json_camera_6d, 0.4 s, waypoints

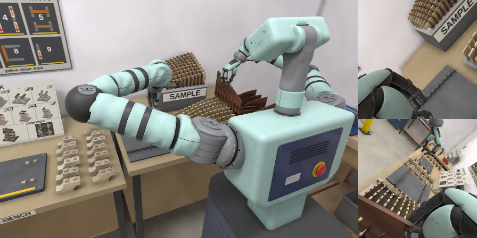R 238 -179 1102, -6 87 49, -94 12 -32, 2, tips 13 31 105, 19 45 106, 4 47 104. L -101 -54 920, -4 85 53, 40 50 -77, 12, tips 13 -27 105, 18 -51 105, 3 -52 105. Base. Camera 658, 4 -85 -52
{"right": {"position": [0.238, -0.179, 1.102], "rotation": [0.335, 0.479, -0.811, -0.940, 0.118, -0.319], "gripper": 0.002, "thumb": [0.013, 0.031, 0.105], "index": [0.019, 0.045, 0.106], "middle": [0.004, 0.047, 0.104]}, "left": {"position": [-0.101, -0.054, 0.920], "rotation": [0.915, -0.177, 0.361, 0.400, 0.498, -0.770], "gripper": 0.012, "thumb": [0.013, -0.027, 0.105], "index": [0.018, -0.051, 0.105], "middle": [0.003, -0.052, 0.105]}, "base": [0.000, 0.000, 0.000]}

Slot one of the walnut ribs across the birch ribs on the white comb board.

{"right": {"position": [0.239, -0.171, 1.108], "rotation": [0.335, 0.479, -0.811, -0.940, 0.118, -0.319], "gripper": 0.000, "thumb": [0.015, 0.041, 0.102], "index": [0.017, 0.038, 0.103], "middle": [0.004, 0.045, 0.104]}, "left": {"position": [-0.101, -0.054, 0.920], "rotation": [0.915, -0.177, 0.362, 0.400, 0.498, -0.769], "gripper": 0.012, "thumb": [0.013, -0.027, 0.105], "index": [0.018, -0.051, 0.105], "middle": [0.003, -0.052, 0.105]}, "base": [0.000, 0.000, 0.000]}
